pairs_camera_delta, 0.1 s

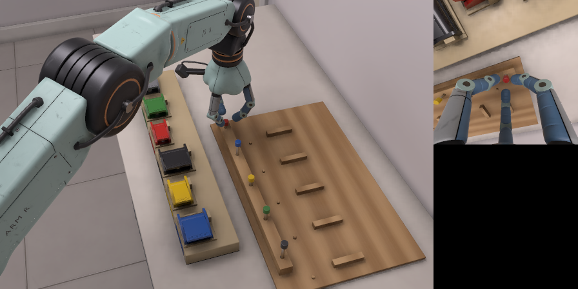R 20 -62 1059, 0 69 72, 55 -60 58, 24, tips 0 -20 146, 16 10 146, -17 10 146. Base. Camera 794, 0 -69 -73

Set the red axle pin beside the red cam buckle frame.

position x=-1 y=+6 z=+8 rotation rx=-0.1 ry=+0.2 rz=-0.1 grip=-6 thumb thumb_x=+0 thumb_y=+3 thumb_z=-1 index index_x=-3 index_y=-2 index_z=-2 middle middle_x=+2 middle_y=-2 middle_z=-1 | base forward=+0 left=+0 turn_left=+0.0
